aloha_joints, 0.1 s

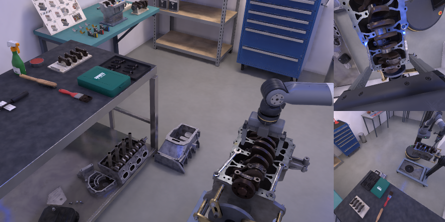R joints -15 51 38 0 91 -64, 640 158 1093, 0 0 -100, -98 19 0, 110. Torso joints 530. Base. Camera 745 1060 1864, 20 -78 -60, -96 -26 2
[-0.263, 0.884, 0.663, 0.000, 1.592, -1.116, 1.00, 0.530, 0.000, 0.000, 0.000]

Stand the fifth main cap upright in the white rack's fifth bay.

[-0.261, 0.882, 0.666, 0.001, 1.590, -1.117, 1.00, 0.530, 0.011, 0.040, -0.014]
